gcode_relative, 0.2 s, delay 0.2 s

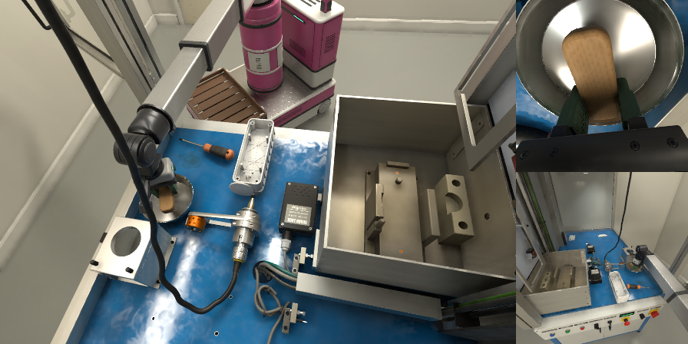R 732 748 25, 0 0 -100, 94 -34 0, 35. Camera 669 1235 697, -22 -48 -85, -83 55 -9

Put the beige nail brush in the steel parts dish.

G91 G1 X-1.2 Y0.5 Z-0.5 A0.0 B0.0 C0.0 S52.2
